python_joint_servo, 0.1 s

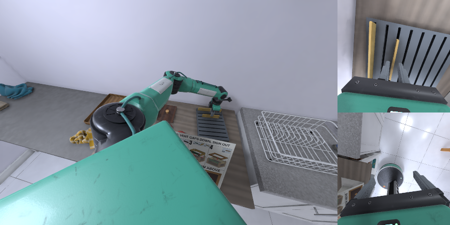R joints 76 73 -78 130 86 -91 76, 429 -331 292, 0 0 -100, -34 -94 0, 110. L joints 71 40 -95 58 86 -68 -18, 707 392 69, 1 0 -100, -62 -78 0, 24. Torso joints 823. Base. Head 58 48. Camera 98 66 752, 35 57 -75, 85 -53 0
right.servo_j([1.327, 1.277, -1.365, 2.264, 1.498, -1.592, 1.323])
right.gripper.move(0.110)
left.servo_j([1.246, 0.695, -1.659, 1.020, 1.504, -1.180, -0.322])
left.gripper.move(0.024)
torso.move(0.823)
base.move(0.000, 0.000, 0.000)
head.move(1.012, 0.839)

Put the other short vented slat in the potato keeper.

right.servo_j([1.329, 1.277, -1.364, 2.263, 1.500, -1.593, 1.322])
left.servo_j([1.236, 0.679, -1.668, 0.991, 1.512, -1.163, -0.335])
head.move(1.011, 0.839)
